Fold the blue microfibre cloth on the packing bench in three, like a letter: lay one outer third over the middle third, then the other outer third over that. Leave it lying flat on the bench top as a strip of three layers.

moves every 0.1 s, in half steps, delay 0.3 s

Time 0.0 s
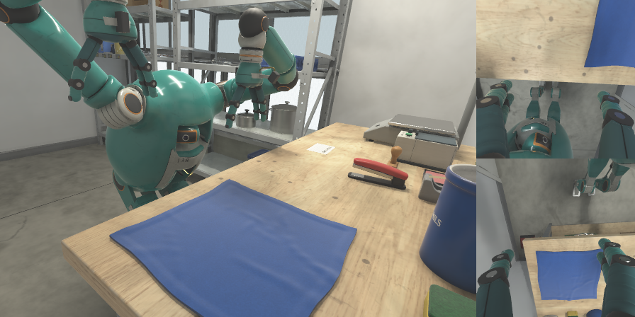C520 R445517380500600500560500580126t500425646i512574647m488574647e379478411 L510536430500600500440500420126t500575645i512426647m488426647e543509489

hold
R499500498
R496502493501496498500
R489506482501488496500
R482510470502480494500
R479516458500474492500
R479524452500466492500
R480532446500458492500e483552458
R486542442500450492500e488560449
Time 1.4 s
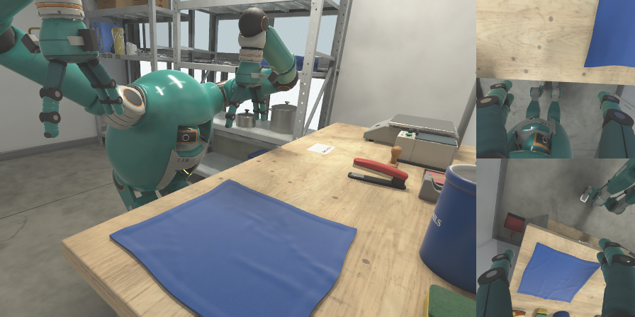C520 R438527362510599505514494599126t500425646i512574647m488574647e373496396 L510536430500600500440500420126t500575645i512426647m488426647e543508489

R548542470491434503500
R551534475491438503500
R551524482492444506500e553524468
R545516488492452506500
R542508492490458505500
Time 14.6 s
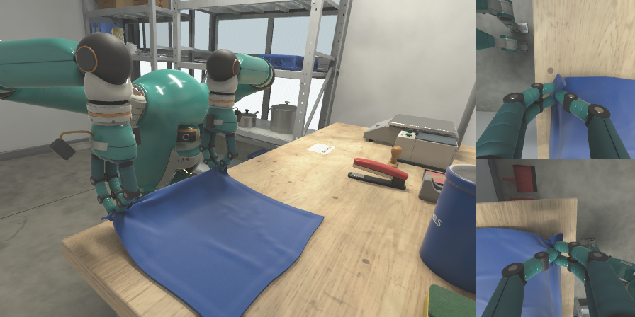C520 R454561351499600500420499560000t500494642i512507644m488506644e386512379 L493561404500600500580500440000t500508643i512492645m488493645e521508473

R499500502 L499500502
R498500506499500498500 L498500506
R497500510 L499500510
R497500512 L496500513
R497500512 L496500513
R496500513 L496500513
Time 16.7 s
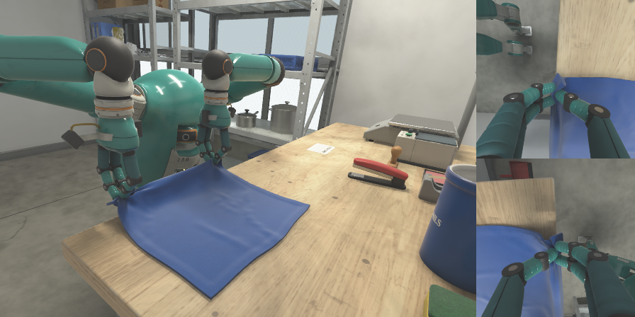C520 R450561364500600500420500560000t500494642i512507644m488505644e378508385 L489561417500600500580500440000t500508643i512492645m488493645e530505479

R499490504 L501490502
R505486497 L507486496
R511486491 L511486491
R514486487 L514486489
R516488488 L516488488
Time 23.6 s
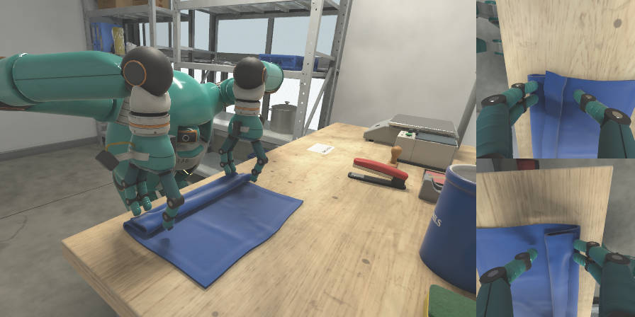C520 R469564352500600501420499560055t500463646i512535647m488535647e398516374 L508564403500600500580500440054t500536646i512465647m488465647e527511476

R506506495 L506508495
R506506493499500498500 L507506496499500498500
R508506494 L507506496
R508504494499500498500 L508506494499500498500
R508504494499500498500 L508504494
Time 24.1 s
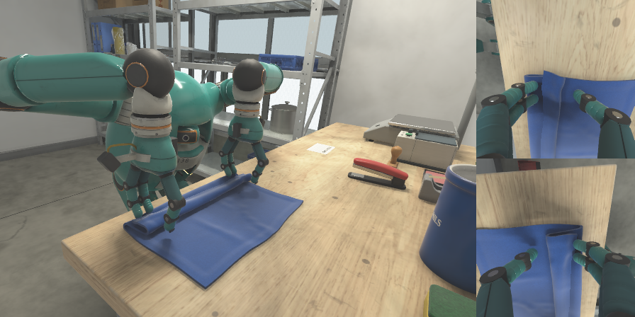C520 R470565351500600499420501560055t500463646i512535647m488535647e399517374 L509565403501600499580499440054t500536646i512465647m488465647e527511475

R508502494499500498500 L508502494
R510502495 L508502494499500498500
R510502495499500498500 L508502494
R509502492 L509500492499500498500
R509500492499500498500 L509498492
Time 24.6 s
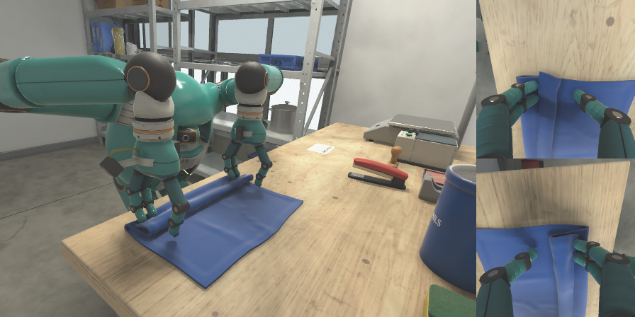C520 R472566349502600498420503560055t500463646i512535647m488535647e400517373 L511566401503600499580497440054t500536646i512465647m488465647e526512475

R509500492 L509498492499502498500
R509500492496500499500 L510500495
R511500493 L510500495499500498500
R510500495499500498500 L508500494
R509500492 L509498492499500498500
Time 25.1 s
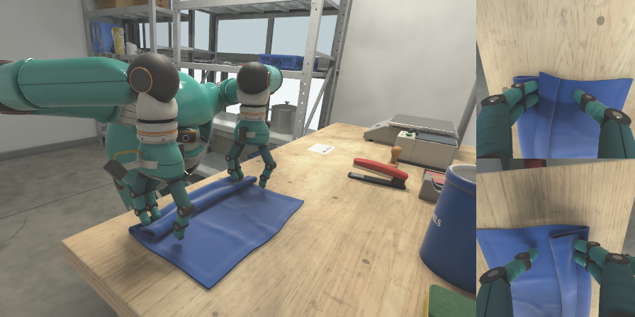C520 R474566347504600497420505560055t500463646i512535647m488536647e401518373 L514566399505600497580495440054t500536646i512465647m488465647e525513474

R509500492499500498500 L508500494497500497500
R510498495 L508500494
R510498495499500498500e504494499 L511500493
R511500493499500498500 L509500492499500498500
R509502492499500498500 L509500492
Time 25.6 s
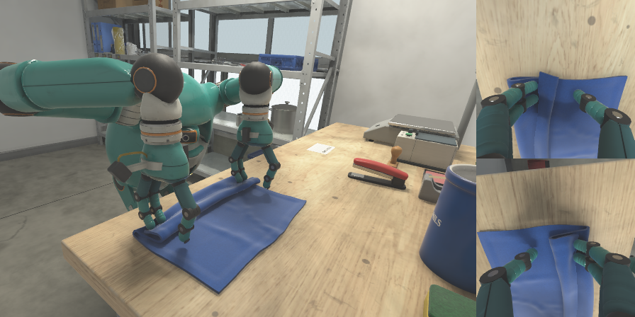C520 R477566345506600495420507560055t500463646i512535647m488536647e403518372 L516566398507600496580492440054t500536646i512465647m488465647e524513474

R508502494498500499500 L508502494
R508498494 L508498494498500499500
R508500494499500498500 L508498494499500498500
R506500495 L507498496499500498500
hold
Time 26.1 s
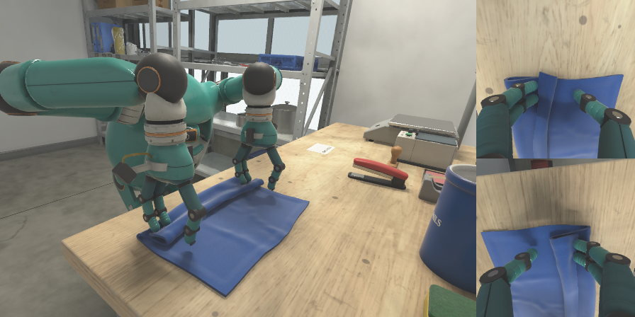C520 R479566343507600494420509560055t500463646i512535647m488536647e405518372 L518566396508600495580491440054t500536646i512465647m488465647e523513473

hold
R500502500501500502500t500502500i500498500m500498500 L500504500503500505500t500498500i500502500m500502500
R499502502504500507500t500505499i500496499m500496499 L498506501504498507500t500495499i500504499m500504499
R499504502506498508500t500503500i500497500m500497500 L496506501505498510500t500496500i500504500m500503500
R498504501506498508500t500506499i500495499m500496499 L498504501505500510500t500493498i500506499m500506499
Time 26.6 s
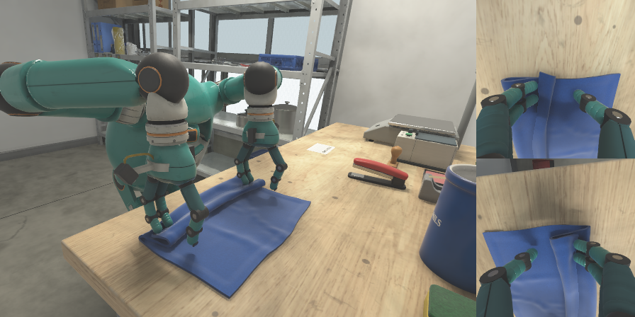C520 R480566343508599494420510560055t500463646i512535647m488536647e406518372 L519565395509599494579490440054t500536646i512465647m488465647e523513472

R497504503506500508500t500515497i500489498m500489498 L497504503506500508500t500484496i500512498m500512498
R497502503506502508500t500505500i500496500m500496500 L497504503506500508500t500496500i500505500m500505500
R497502503506500508500i500497501m500497501 L496502501506500508500i500501500m500500501
R497502503506500508500t500502501i500498501m500498501 L496502501506500508500t500496500i500505500m500505500
R496502501t500513496i500490498m500490498 L495500503t500499500i500501500m500501500
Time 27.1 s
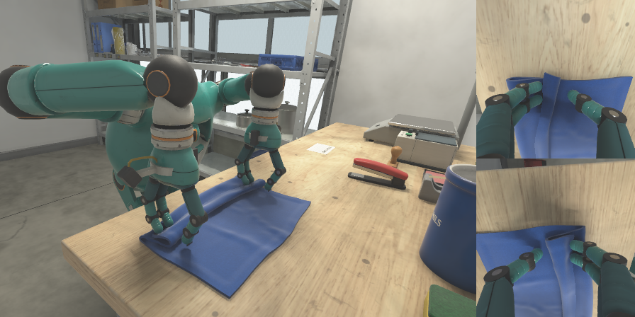C520 R480567344500600499420501560036t500475644i512527645m488528645e410519371 L518567396500600500580499441032t500524643i512474645m488474645e520515471

R496502501t500503500i500496500m500496500 L497500503t500491498i500507499m500507499
R497500503t500503500i500497500m500497500 Lt500501501i500499501m500500501
R497500503t500511497i500490498m500491498 L498500501t500494499i500505499m500506499
Rt500523490i500482494m500482494 L498500501t500501502i500501501m500501501
R498500501t500524489i500480493m500480493 L497500503t500496499i500504499m500504499
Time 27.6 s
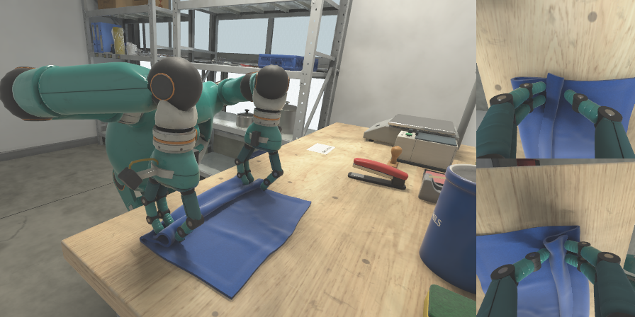C520 R478567344496600503420495560024t500481643i512521646m488522645e412519370 L517567396496600503580505441025t500520644i512478646m488478646e516517469

R497500503t500514493i500486495m500486495 L497500503t500488496i500510497m500510497
R497500503t500509497i500490497m500491498 Lt500498501i500503501m500504501
R496500501t500507498i500492498m500493499 L498500501i500501501
R496500501t500510496i500490497m500491497 L495502503t500498500i500502500m500502500
R497500503t500511495i500488496m500489496 L495502503t500483493i500513496m500513495
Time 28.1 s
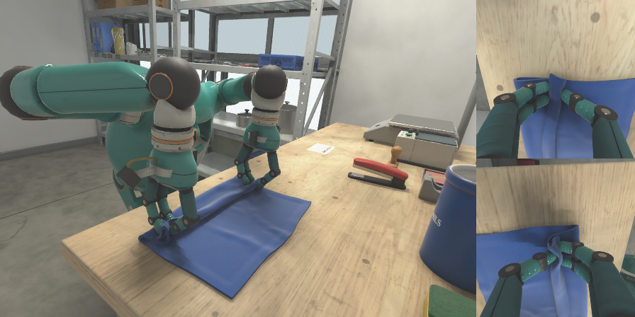C520 R478567345496600502420495560000t500494640i512511643m488511643e411519371 L517567397496600503580505441011t500513642i512484644m488485645e518516470

R497500503t500514493i500486495m500487495 L497500503t500474486i500520492m500521491
R497500503t500516492i500484494m500486494 L497500503t500478488i500518492m500518492
R497500503t500518490i500483492m500485493 Lt500481489i500516493m500517492
Rt500519490i500482492m500483493 L498500501t500481489i500516493
R498500501t500519489m500483492 L497500503m500517492
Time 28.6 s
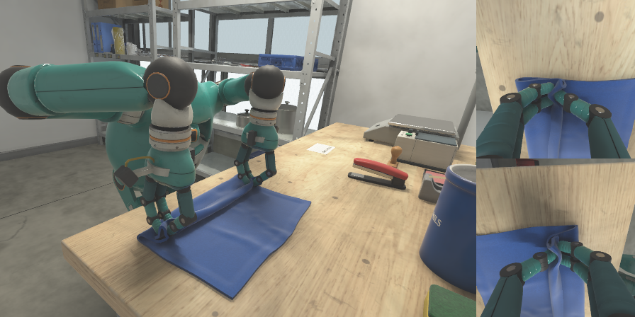C520 R477567346496600502420496560000t500493641i512511645m488510644e410519371 L516567398496600503580505441000t500507642i512490644m488490644e520516470

R497500503 L497500503t500481489
R497500503t500520489i500481491m500482492
L498500501
hold
Rt500520488m500482491
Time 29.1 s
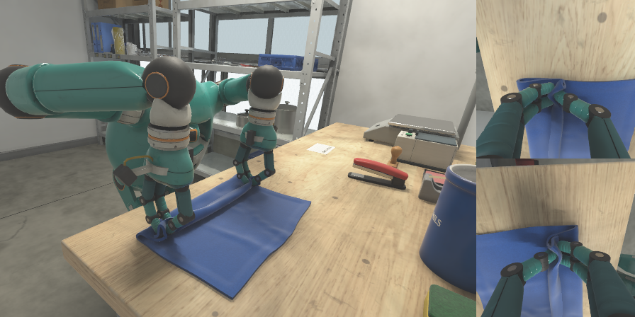C520 R476567346496600502420496560000t500494642i512510645m488510645e409519371 L515567398496600503580505441000t500506642i512491644m488490644e521516471

Ri500480491
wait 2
R498498499501500502500m500481491 L500498500502500501500
R498494501503500505500 L500494500
R495490503503500505500 L498492501501502502500
R495490503503500505500t500521488i500480490 L498492501
R494490505505500506500 L496494501501500502500
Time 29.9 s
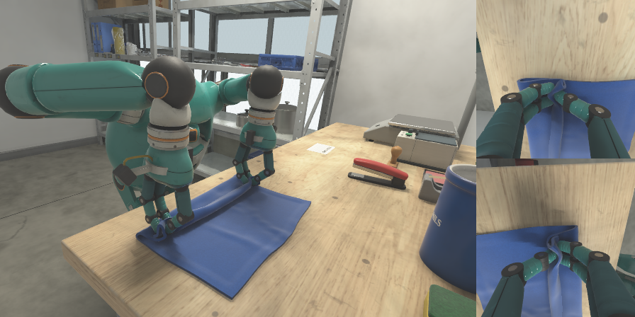C520 R476567346496600503420495560000t500494642i512510646m488510645e409519371 L515567398496600503580505441000t500506642i512491644m488490644e521516471

R494492505505500506500 L496494501503500503500
R493492504505500506500 L497494503503500503500
R492492506504500507500 L497494503503500505500
R491494508506500508500 L497494503503500505500
R490496505507500506500 L495496503503500503500
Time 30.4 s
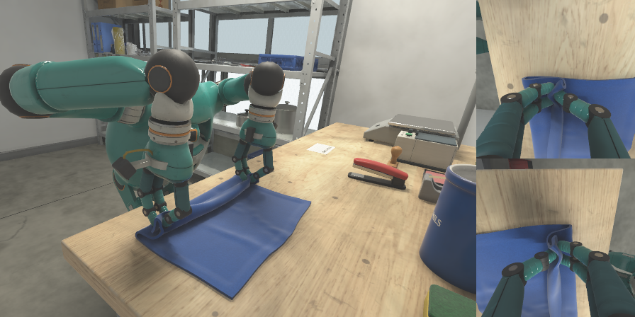C520 R474564347491599506420489560000t500494642i512510646m488510645e411519371 L514565399494600505580508440000t500506642i512490644m488490644e519515470

R488496505505500506500 L495498503503500503500i500517492
R489498507504500507500 L494498505503500503500
R489500507504500507500 L496500505503500503500
R489500507505500506500 L497500503
R490502505505500506500 L495502503501500502500
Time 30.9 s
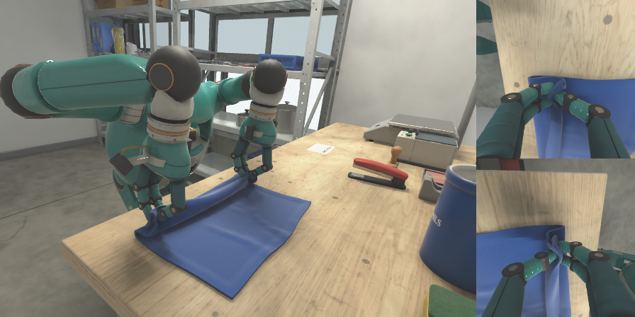C520 R472563349485598511421481559000t500495642i512510646m488510645e412518371 L513564400490599508579513441000t500506642i512490644m488490644e516516469

R490504505505500506500 L495502503501500502500
R492504506505500506500 L497502503503500503500
R493502504503500505500
R495502503 Lt500481489
hold
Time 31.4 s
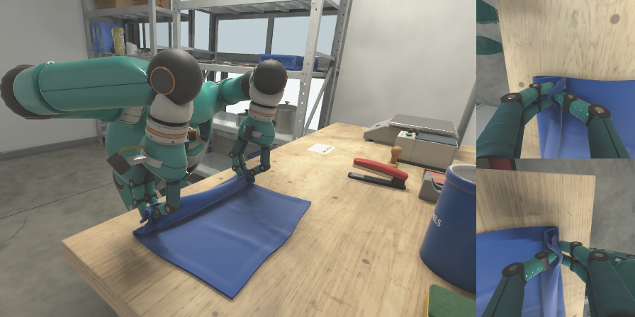C520 R469563351479597515423474558000t500495642i512510646m488510645e413519371 L511564401488599510579516441000t500506642i512490644m488490644e516516469

hold
Lm500518492
hold
R499498502 L497496503
R497494503499500498500 L494492505498500499500
R494492505 L492488506t500480489
R492492506497500495500 L491488508498500499500
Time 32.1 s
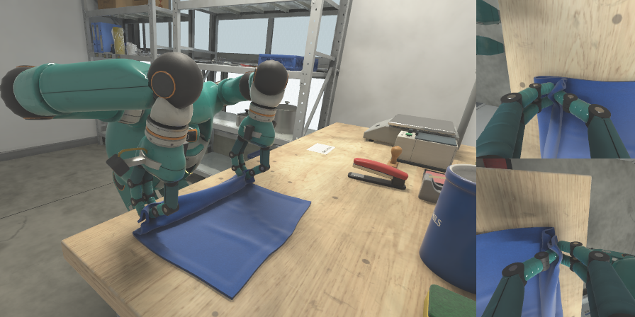C520 R468563352477596516423472557000t500495642i512511646m488510645e413519370 L511564401487599511579517441000t500506642i512490644m488490645e515516469

R492492506 L489488507
R492492506499500498500 L491486508499500498500t500480488
R492492506497500497500 L489486507i500518492m500519491
R492492506497500495500 L489484509499500498500
R489492507497500495500 L486484511
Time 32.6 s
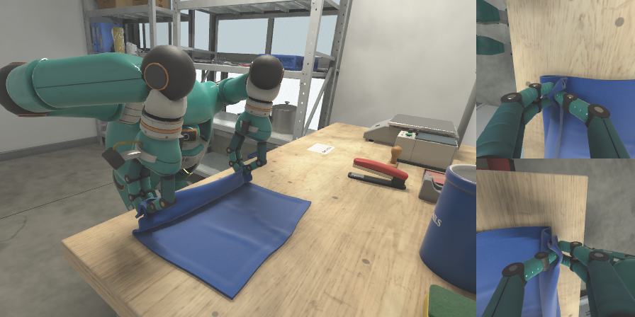C520 R466562353480597515422475558000t500495642i512511646m488510645e409518371 L509561403487599509579516441000t500506642i512490644m488490645e520514471

R489492507 L486486511499500498500
R489494507497500497500 L486488511499500498500
R489494509497500495500 L484488512499500498500
R488496511497500495500 L481490513496500499500
R486496511497500495500 L483490514496500499500e516496511
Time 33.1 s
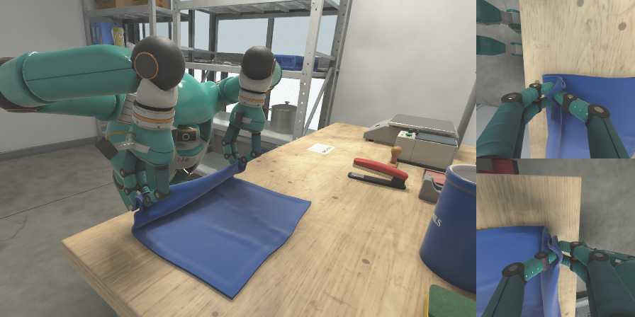C520 R464560355483598512421479558000t500495642i512511646m488510645e404516372 L506557405490599508579513441000t500506642i512490645m488490645e523510473

R488496511497500495500e476492510 L483492514499500498500
R488496511497500495500 L483492516
R491494510497500495500 L483490516499500498500
R492502512497500497500 L484498518499500498500
R492500512497500495500 L486496519497500497500
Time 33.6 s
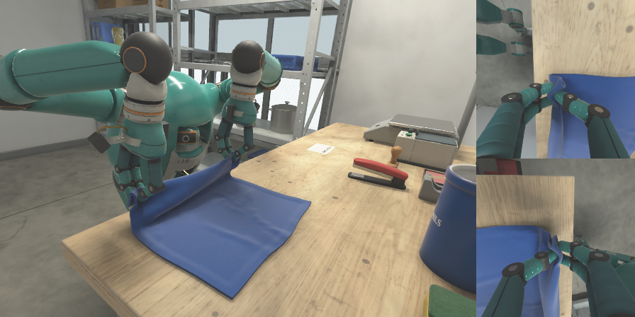C520 R461559358487599509421484559000t500495642i512510646m488510645e398515374 L502555409492600506580510440000t500506642i512490645m488490645e526508476

R494498515497500495500 L486498521
R494498515497500495500 L486498521499500498500
R494500515497500495500 L486500519499500498500
R494502515 L489500517499500498500
R494500515497500497500 L491500518
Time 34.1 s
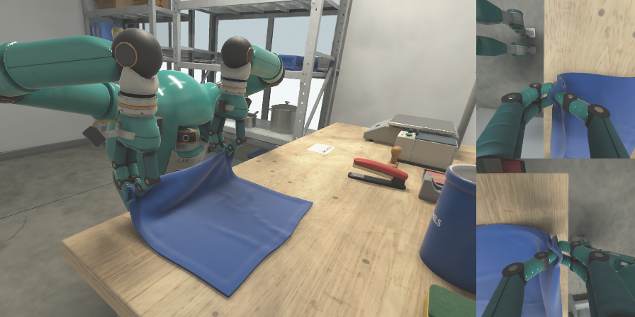C520 R459558361492599506420490559000t500495642i512510646m488510645e392513376 L497553413495600504580507440000t500506642i512491645m488491645e530505479

R496500513497500497500 L491500518499500498500
R496500513497502495500 L488500519
R496502513 L489500517499500498500
R494502513497500497500 L489502516
R495500511497500495500t500521487 L492502514498500499500
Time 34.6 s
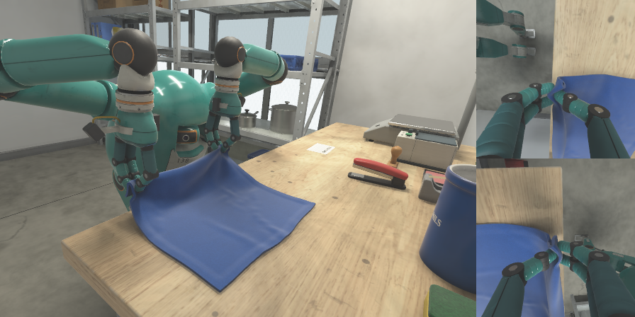C520 R457558365495600503420494559000t500494642i512510646m488510645e388512379 L494553419497600502580504440000t500506642i512491645m488491645e532503482

R497500512 L494500515498500499500
R497500512499500498500 L494500515499500498500
R497500510 L493502510
R499500504499500498500 L496502507
R499500502
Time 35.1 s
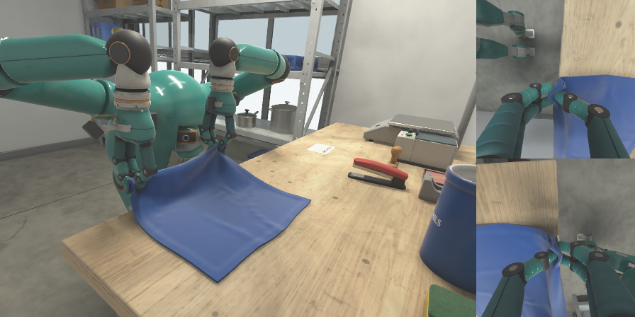C520 R456558368499600501420498560000t500494642i512510646m488510645e384511381 L492554423499600501580502440000t500506642i512491645m488491645e534502484

L500500500
hold
hold
hold
R503500497 L505498497498500499500
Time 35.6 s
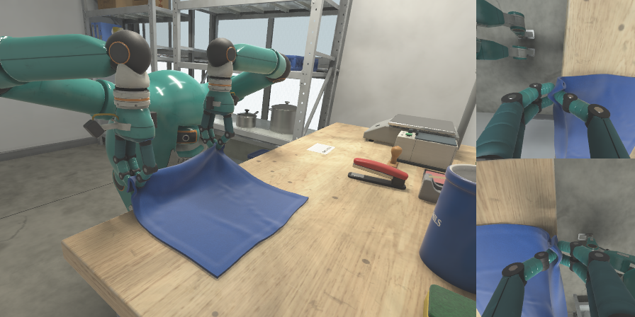C520 R456558370500600500420500560000t500494642i512510646m488510645e383511381 L491554424499600500580501440000t500506642i512491645m488491645e535501484

R506500495499498502500 L508496494
R506500495 L511496491
R507500496501500502500 L514496489502500501500
R507500496 L515496490
R508500494501500502500 L515496490501500502500
R508500494503500503500 L515496490503500503500
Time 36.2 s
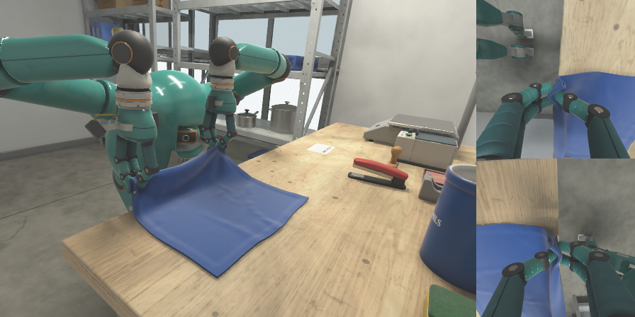C520 R457558369499600500420499559000t500494642i512510646m488510645e384511381 L493553423500600500580500440000t500506642i512491645m488491645e535501485

R510500495503500505500 L516496488503500505500
R509500492503500505500 L519496487503500505500
R511502493505500506500 L520498487503500505500
R510502495505500506500 L519500487505500506500
R511502493504500507500 L519502485505500506500
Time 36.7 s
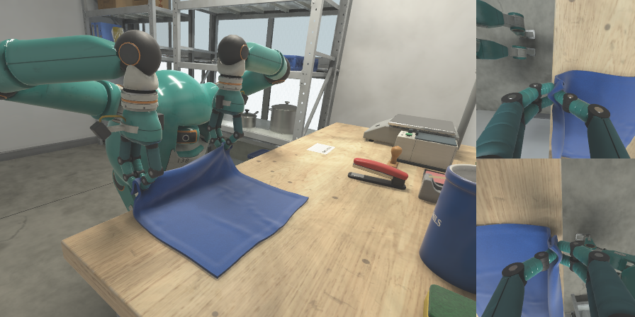C520 R459558367496600503420495559000t500494642i512510646m488510645e388512378 L497552420496600502580504440000t500506642i512491645m488491645e535503484

R509502492504500507500 L519502485505500506500
R511504493506500508500 L519504485506500508500
R510504495506500508500 L519506485506500508500
R511506493506500508500 L519508485506500508500
R509506492504500507500 L519508485506500508500
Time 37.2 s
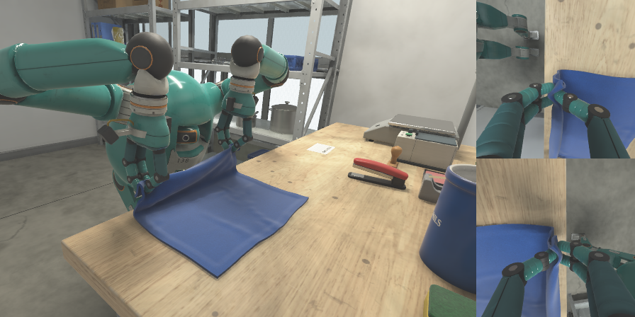C520 R461559365490599507420488559000t500495642i512510646m488510645e394514376 L502552416491599507580512441000t500506642i512491645m488491645e533505482

R509506492504500507500 L519510485504500507500
R510506495506500508500 L517514486505500506500
R510508495506500508500 L518514489505500506500
R508508494505500506500 L515516490505502506500
R506508495503500505500 L514516489505500506500
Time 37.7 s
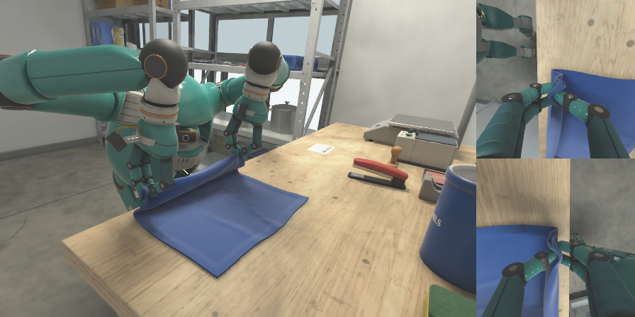C520 R464560364483598512422479558000t500495642i512510646m488510645e402516373 L507554412483598512578521441000t500506642i512490645m488491645e530510478

R505508497503500505500 L511518491505500506500
R505508497503500505500 L511516493
R506508495503500503500 L510516495501500502500
R506508495503500503500 L507516496501500502500
R503508497 L506516495501500502500
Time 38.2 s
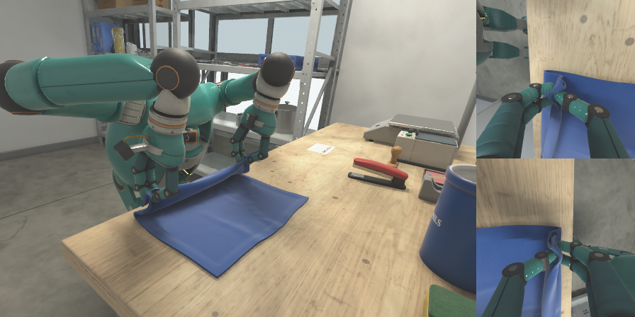C520 R466562363477596516423472557000t500495642i512510646m488510645e407517372 L510559410478596517577528442000t500506642i512490645m488491645e526514474

R503506497 L506514495
R502506499 L506514495502500501500
R502506499 L503512497
L501508498
hold
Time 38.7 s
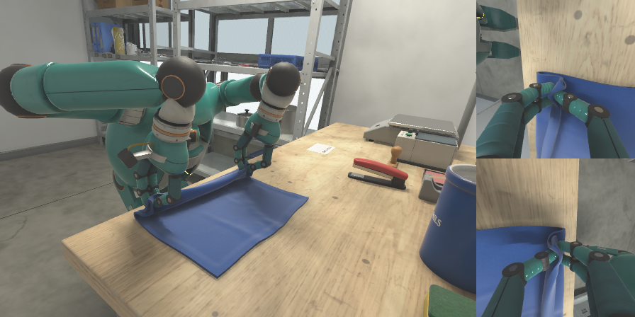C520 R467564362475595518423469557000t500495642i512510646m488510645e410518371 L512563408476595518576530443000t500506642i512490645m488490645e524517472

hold
hold
R502500499499500498500t500518490i500482492m500483492 L502500499497500497500t500482490i500516493m500516492
R502500499495500494500t500507496i500491496m500492496 L505500497495500494500t500493497i500507497m500508497
R502498499492500491500t500486502i500509500m500509500 L505498497492500491500t500514503i500490501m500490501
R503496497493500489500t500488503i500505500m500506501 L503496497491500489500t500511503i500493501m500493501
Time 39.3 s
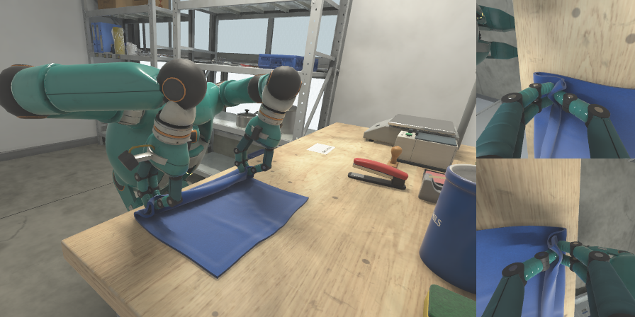C520 R467565361475595518423469557000t500495642i512510646m488510645e410519371 L513564408476595518576530443000t500506642i512490645m488490645e522518471

R505494497491500487500t500479504i500515501m500515502 L504494499491498487500t500521503i500484501m500484501
R503494497489502486500t500478502i500519501m500520501 L502494499491500487500t500522501i500480501m500480501
R502492499489500486500t500481500i500519500m500519500 L503492497489500486500t500519500i500482500m500482500
R502490499491500487500t500489500i500512500m500512500 L501490498489500486500t500511500i500489500
R502488499491500487500 L500488500491500489500t500504500m500495500
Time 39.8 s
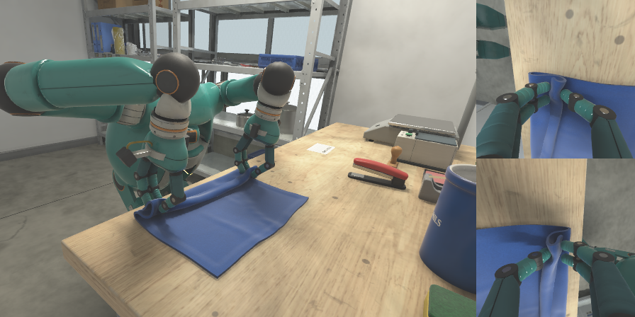C520 R468564361484598512421480558018t500482645i512517646m488517646e406518372 L514564407484598512579520441019t500519645i512482646m488482646e527516474

R500488500491500487500m500502500 L500490500491500489500
R500490500493500489500 L500490500493500489500
R500490500494500492500 L500490500494500492500
hold
hold
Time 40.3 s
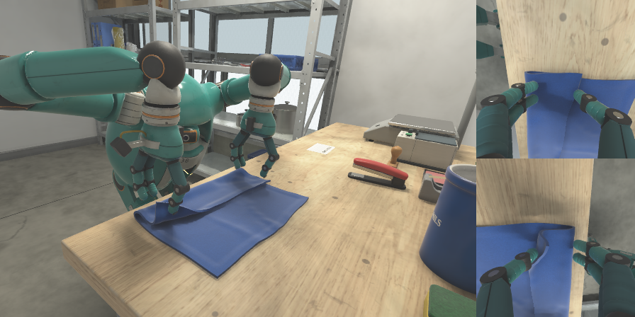C520 R469561360496600503420495560055t500464646i512535647m488535647e399516374 L514561407496600502580505440054t500537645i512465646m488465647e531511478

hold
hold
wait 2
R509500492 L508500494498496499500
R517500484 L518500489498492501500
R525500480 L523500484497490503500
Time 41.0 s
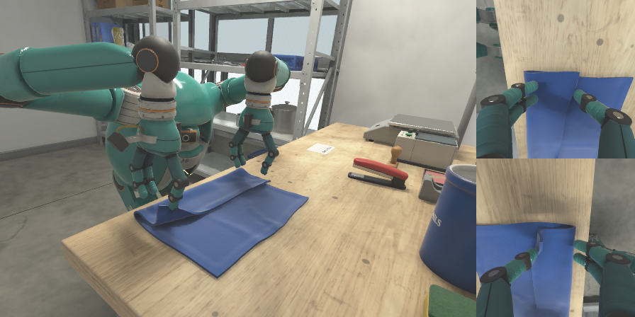C520 R469560360499600500420499560055t500463646i512535647m488536647e397515374 L514560406499600500580500440055t500537645i512465646m488464647e532510479

R529500479 L526500483495490503500
R530500476e533500493 L527500481495488503500
R530500476t500501500 L529500479494486505500
R531500474t500506499i500496499m500496499 L529502479494486505500t500494499i500504499m500505499
R533502472t500504500i500497500m500497500 L529502479494486505500t500497500i500503500m500503500
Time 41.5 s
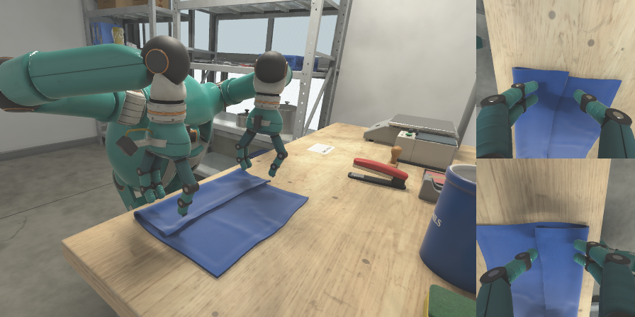C520 R475560356499600501420499560055t500463646i512535647m488536647e403516373 L520560403498600497584500446055t500537645i512465646m488464647e532510478

R533502472500502500500t500504500i500495500m500495500 L527502479494486505500t500495500i500504500m500505500
R531504472t500507499i500495500m500495500 L529502479493484504500t500493499i500505500m500506499
R531504474500500500500t500503500i500497500m500497500 L528502481493484504500t500497500i500502500m500503500
R530504476t500504500i500498500m500497500 L527502481494484505500t500496500i500504500m500504500
R528506477t500512497i500490498m500490498 L525504480494484505500t500497501i500504501m500504501
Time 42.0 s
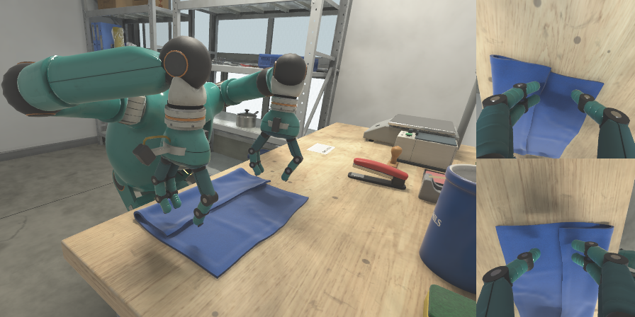C520 R483560348499600501420499560046t500468646i512531646m488532646e413517371 L527560397494599491591502458046t500532645i512469646m488469646e529513476

R525506478500500500500t500504500i500496500m500495500 L524506482493484504500t500496501
R525506480t500503501i500496501m500496501 L523506484493484504500t500496500i500504500m500505500
R525506480t500501502i500497501m500497501 L523506486494484505500t500495500i500505500m500505500
R522508482t500503501m500496501 L517508486494484505500t500495500i500506500m500505500
R519508485i500495500m500495500 L517508486494486505500t500496500i500505500m500505500
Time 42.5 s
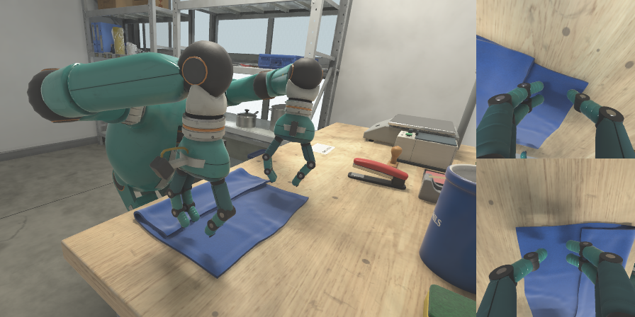C520 R491562342499600502420498560029t500478644i512524646m488524646e424519370 L534561392491598484596504472034t500526646i512474647m488474647e527515474

R518508489499500502500t500507498i500495499m500495499 L516508488494486505500t500496499i500503499m500503499
R514506489t500501500i500497500m500498500 L512506489494486505500t500489496i500508497m500509497
R514506489500500500500i500499500 L511506493494488505500t500497499i500503499m500502499
R511506491 L508506494495490503500t500494498i500505499m500505499
R509508492 L508506494495490503500t500505502i500498502m500497502
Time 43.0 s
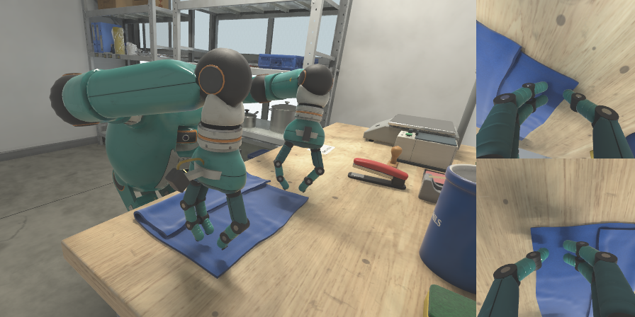C520 R496564338498600502420497560019t500482645i512519646m488518646e432521371 L539563388489597478599508486021t500519645i512480646m488481646e524518472

R506506493t500499500 L507506496497492503500t500505502
L503504497498496501500
hold
Li500499500
hold
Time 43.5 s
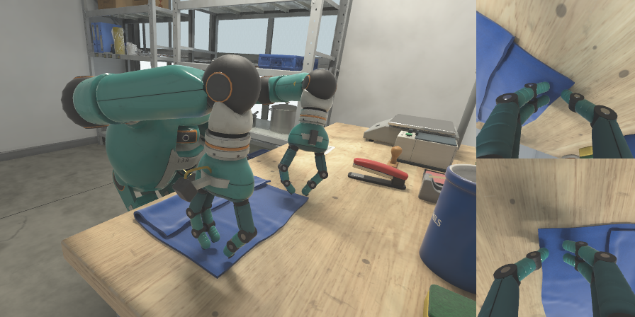C520 R499566335498600502420497560021t500481646i512518646m488519647e436521372 L541565387488596473599510494018t500518645i512483647m488483647e528519474

R500502500 L500502500
R501508498 L500508500
R501514496501500502500 L502514501501500502500
R503518497 L500518500
R502518499501500502500 L498518499499500502500
R501512498 L501514498
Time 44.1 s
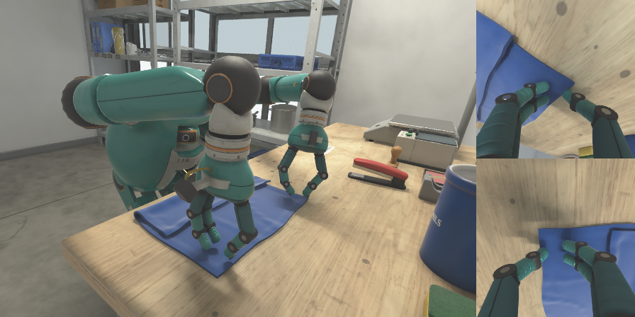C520 R499566335498600502420498560021t500480646i512518646m488519647e437522372 L541566387489596473599510494020t500519645i512482647m488482647e529520474

R500510500
hold
R501508498
Lt500502501
hold
